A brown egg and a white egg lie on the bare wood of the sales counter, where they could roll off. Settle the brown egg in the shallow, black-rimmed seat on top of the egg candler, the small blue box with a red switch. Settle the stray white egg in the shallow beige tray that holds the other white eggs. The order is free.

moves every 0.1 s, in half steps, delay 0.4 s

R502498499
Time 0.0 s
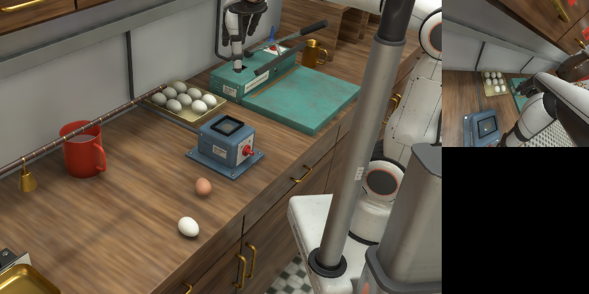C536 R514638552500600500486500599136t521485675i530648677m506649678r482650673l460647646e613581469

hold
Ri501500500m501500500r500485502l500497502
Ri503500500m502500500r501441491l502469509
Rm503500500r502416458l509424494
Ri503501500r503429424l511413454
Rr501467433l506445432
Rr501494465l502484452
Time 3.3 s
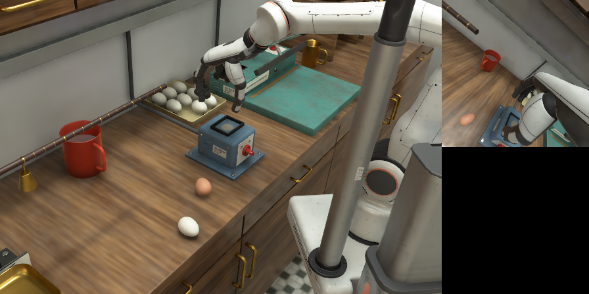C536 R506664529501600501415500553080t521516676i533617678m509617677r486557594l470556585e624583462

hold
hold
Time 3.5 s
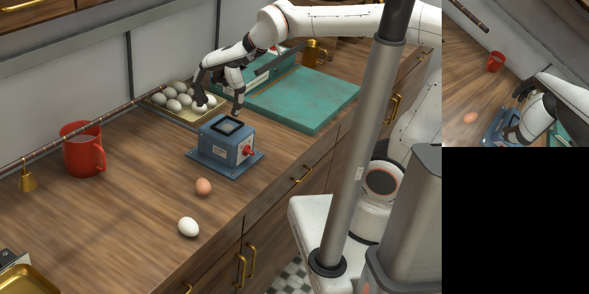C536 R506666527500600501411500546080t521516676i533617678m509617677r486557594l470556585e624583462

R503500501
hold
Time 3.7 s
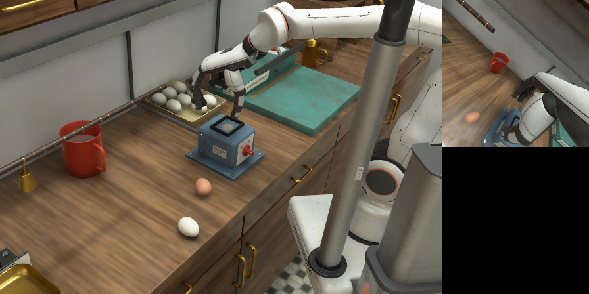C536 R506666526500600501411500545080t521516676i533617678m509617677r486557594l470556585e624583462

hold
hold
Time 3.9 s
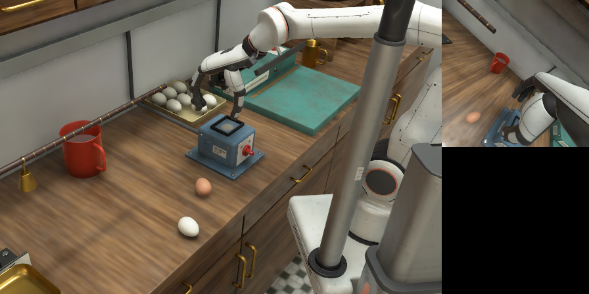C536 R506666526500600500411500545080t521516676i533617678m509617677r486557594l470556585e624583462

R504498501
hold
hold
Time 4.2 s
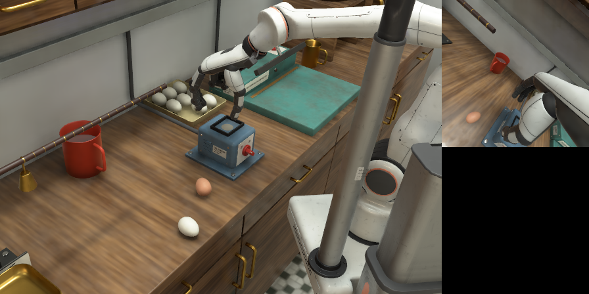C536 R506666526500600500411500545080t521516676i533617678m509617677r486557594l470556585e623583462

R502502499t500501500i500499500
R500508494500496500500t500506500i500495500m500495500
R500514487500490500500
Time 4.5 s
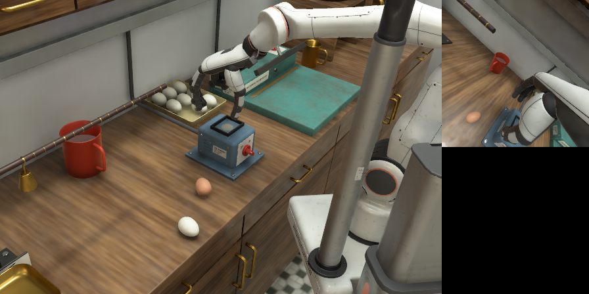C536 R506666526500600500411500545080t521516676i533617678m509617677r486557594l470556585e624583462

R496520482500486500500t500505500i500495500
R494522477500482500500i500498500m500499500
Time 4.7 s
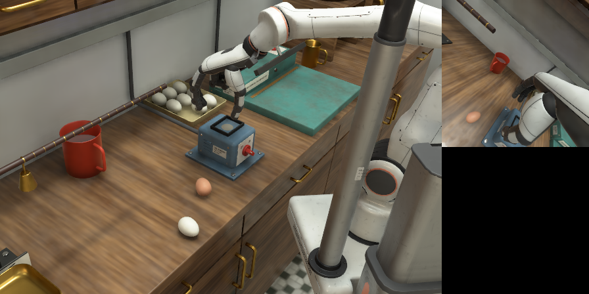C536 R506667526500600500411500545080t521516676i533617678m509617677r486557594l470556585e624583462

R496528474500480500500t500511499i500494499m500495499r500500497l500500497
R496532474499478503500t500501500i500499500m501500500r500499500l501500500
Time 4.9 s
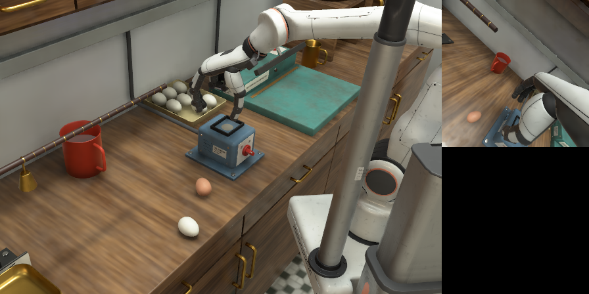C536 R506668525500600500409500542072t522520676i533613678m509613678r486557594l470556585e623583462

R496536474499476503500t500508500i500495500m500495500r500500498l501500498
R494540475498476501500t500496501i500502501m500501501r500500502l500500501
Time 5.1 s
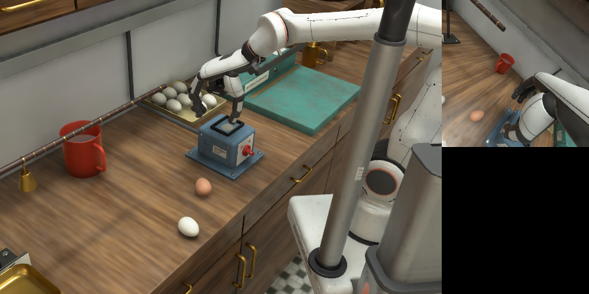C536 R504672522501600501406501533069t522522676i533611678m509612678r486557594l470556585e623583463

R494542477498474501500i500501500l500500501
R494542481499474503500
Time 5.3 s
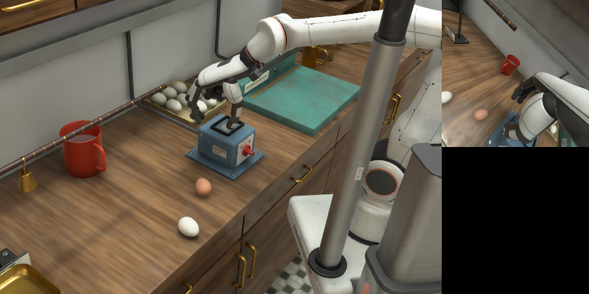C536 R504674520500600501404500527060t522527676i533608677m509609677r486557592l470556583e622583464

R494542481499474503500
R494542481498472501500
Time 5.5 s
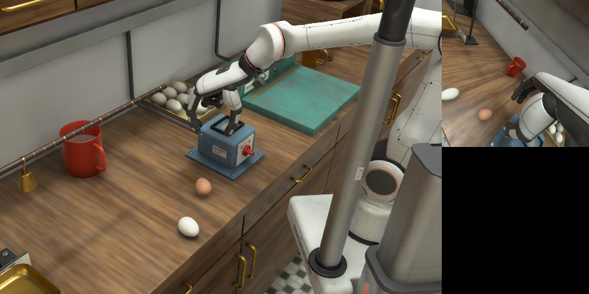C536 R503680516501600501401501515061t522527677i533609678m509609678r486557593l470556584e620582465

R494542481498472501500
R495538485499474503500
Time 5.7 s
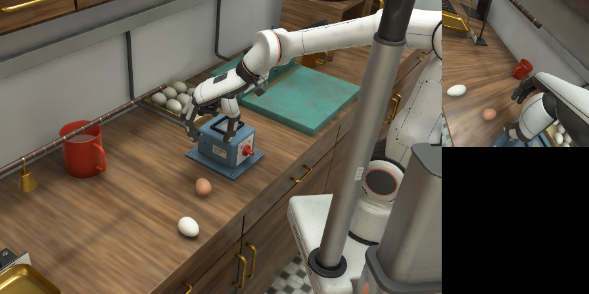C536 R502685514500600501400500505065t522524677i534610678m509610678r486557594l470555585e617582467

R498536488499476503500
R499536490498478501500
